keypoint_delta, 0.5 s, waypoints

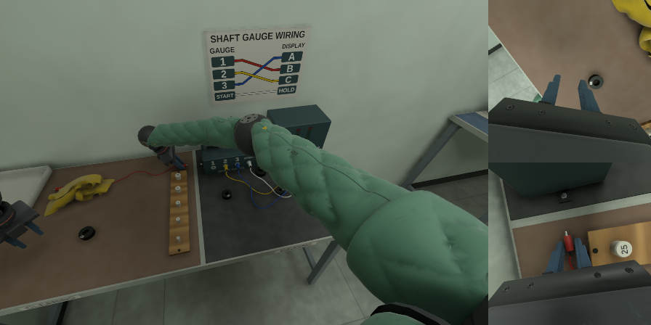R -294 723 718, 41 90 11, 26 0 -96, 21. L -629 606 295, -12 99 7, 47 0 88, 35. Base. Camera 738, 1 70 71, 100 -1 0

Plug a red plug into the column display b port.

R502495501506500480495500520 L500500500 B500500500
